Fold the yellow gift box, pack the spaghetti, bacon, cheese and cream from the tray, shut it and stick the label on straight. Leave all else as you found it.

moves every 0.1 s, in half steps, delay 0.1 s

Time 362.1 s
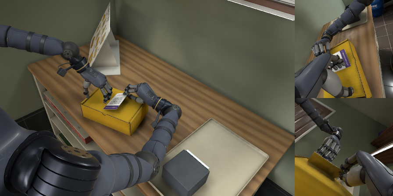C541 R481664445422539549463408515000t515541623i523552625m507551625r490543556l478542551e500658350 L449663436493600501403493525065t515493624i521413625m504413625r488412622l473411609e354592438

L504510500
L505510498
L503508497
L503510497
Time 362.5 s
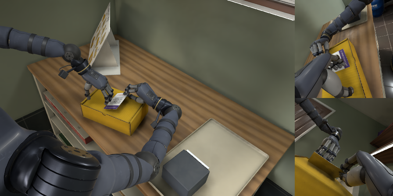C541 R481664446423539550463408515000t515541623i523552625m507551625r490543556l478542551e500658350 L451665435493600501403493525065t515493624i521413625m504413625r488412622l473411609e355593438

Ri499493497m499492495 L503510499
L500510500
L500508500
L500508500
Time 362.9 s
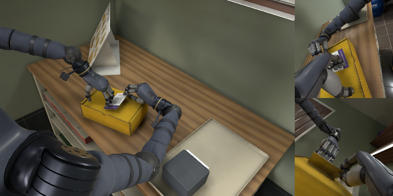C541 R481664446423539550463408515000t515541623i524551625m507551624r490543556l478542551e500658350 L451667435493600501403493525065t515493624i521413625m504413625r488412622l473411609e356594438

L501508498
L501506498
L500500500
hold
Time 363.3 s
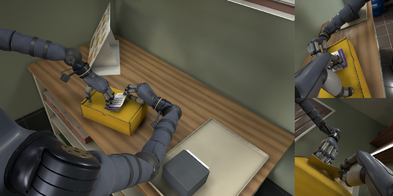C541 R481664445423539550463408515000t515541624i524551625m507551624r490543556l478542551e500658350 L451668435494600502403493525065t515493624i521413625m504413625r488412621l473411609e356595439

hold
hold
hold
hold
